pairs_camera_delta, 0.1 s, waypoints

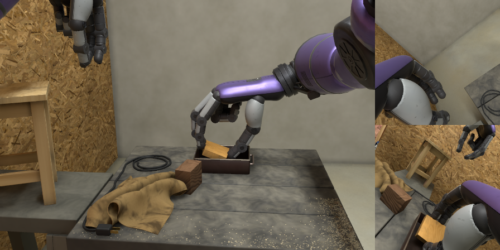R 82 57 1134, -36 88 30, -93 -38 2, 63, tips 27 36 218, 42 124 219, 11 125 219, -17 75 98, -39 73 89. L -260 -182 1077, 3 96 28, -13 28 -95, 32, tips 26 -52 218, 42 -111 219, 11 -111 219, -17 -70 115, -37 -69 104. Camera 438, -3 -96 -28

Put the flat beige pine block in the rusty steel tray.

R: position x=+0 y=+6 z=+2 rotation rx=+0.4 ry=+0.8 rz=-1.2 grip=-14 thumb thumb_x=+2 thumb_y=+23 thumb_z=-4 index index_x=-1 index_y=-11 index_z=-2 middle middle_x=+0 middle_y=-12 middle_z=-3 ring ring_x=+0 ring_y=+0 ring_z=+0 little little_x=+1 little_y=-1 little_z=+1 | L: position x=+0 y=-1 z=-1 grip=-1 thumb thumb_x=+0 thumb_y=+0 thumb_z=+0 index index_x=+0 index_y=+0 index_z=+1 middle middle_x=+0 middle_y=+0 middle_z=+0 ring ring_x=+0 ring_y=+0 ring_z=+0 little little_x=+0 little_y=+0 little_z=+0
